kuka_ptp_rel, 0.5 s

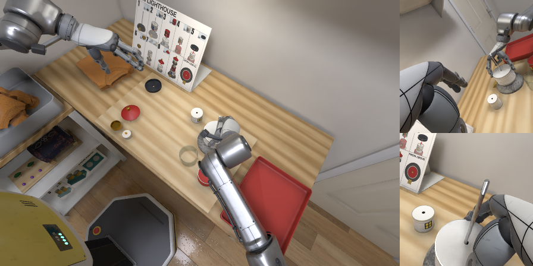R joints 39 50 -51 119 37 -61 72, 622 -124 900, -4 38 -92, 99 12 1, 93, tips 10 -3 134, 26 106 136, 7 107 136, -11 46 60. L joints 35 75 -20 138 81 -55 15, 532 205 1099, 17 -22 -96, -58 77 -27, 104, tips 9 10 133, 26 -112 135, 6 -113 135, -11 -43 72. Torso joints 722. Base. Camera 324 -247 1537, 36 24 -90, 60 -80 3

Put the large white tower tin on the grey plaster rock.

R: PTP_REL {A1 -1.29, A2 -1.48, A3 0.18, A4 0.60, A5 -4.44, A6 -3.01, A7 4.56}
R: GRIP(78.4)
R: SET_thumb({thumb_x 0.0, thumb_y 0.0, thumb_z -0.9})
